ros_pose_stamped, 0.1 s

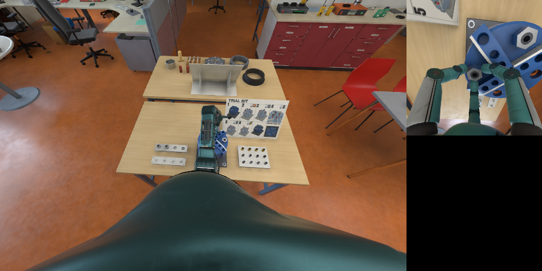R 586 -115 196, 0 0 -100, -83 55 0, 32, tips 0 -24 153, 21 12 153, -21 12 153. Camera 98 -7 917, 52 -5 -85, -9 -100 0
pose: {position: {x: 0.5858, y: -0.1154, z: 0.1964}, orientation: {x: 0.472, y: -0.882, z: 0.002, w: 0.000}}
gripper: {position: 0.0320}
thumb: {thumb_x: 0.0000, thumb_y: -0.0242, thumb_z: 0.1526}
index: {index_x: 0.0212, index_y: 0.0123, index_z: 0.1526}
middle: {middle_x: -0.0209, middle_y: 0.0121, middle_z: 0.1529}

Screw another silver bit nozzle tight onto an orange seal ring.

pose: {position: {x: 0.5857, y: -0.1153, z: 0.1963}, orientation: {x: 0.472, y: -0.882, z: 0.002, w: 0.000}}
gripper: {position: 0.0243}
thumb: {thumb_x: 0.0000, thumb_y: -0.0212, thumb_z: 0.1526}
index: {index_x: 0.0186, index_y: 0.0106, index_z: 0.1525}
middle: {middle_x: -0.0160, middle_y: 0.0091, middle_z: 0.1529}
